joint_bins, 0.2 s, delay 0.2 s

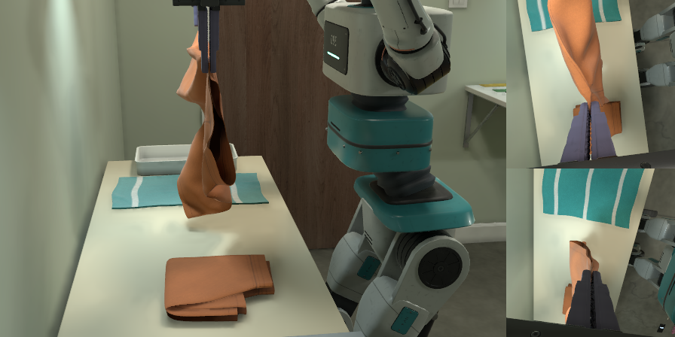R joints 148 25 -121 79 -33 93 135, 431 -116 1218, 0 17 -99, -100 0 0, 2. L joints 145 34 -123 91 -40 86 -45, 431 156 1158, 0 -17 -98, -100 0 0, 4. Torso joints 343. Base. Camera 512 1385 1344, -13 -94 -30, -99 13 0

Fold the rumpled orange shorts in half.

128 128 128 128 128 128 128 3 128 128 128 128 128 128 128 12 128 128 128 128
